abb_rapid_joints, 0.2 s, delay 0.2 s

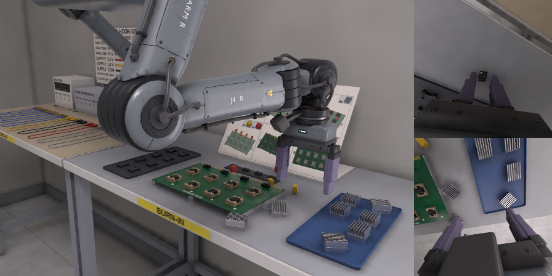R joints -31 -3 8 130 13 -99 -21, 247 -304 123, 0 0 -100, 0 -100 0, 94. L joints 64 59 -111 86 -46 -11 43, 388 413 26, 0 0 -100, 96 29 0, 30. Torso joints 629. Base. Camera -408 -631 403, 71 65 -26, 68 -74 1
T_ROB_R: MoveAbsJ [-30.7,-2.6,8.4,129.9,12.6,-99.3,-20.9], vmax, fine, tool0;
T_ROB_R: g_MoveTo 94.0;
T_ROB_L: MoveAbsJ [63.5,58.5,-110.8,86.1,-45.7,-10.6,42.6], vmax, fine, tool0;
T_ROB_L: g_MoveTo 30.4;
Set_torso [629.5];
Set_base [0.0,0.0,0.0];

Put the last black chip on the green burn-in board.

T_ROB_L: MoveAbsJ [62.3,57.4,-110.9,84.2,-44.5,-10.4,42.2], vmax, fine, tool0;
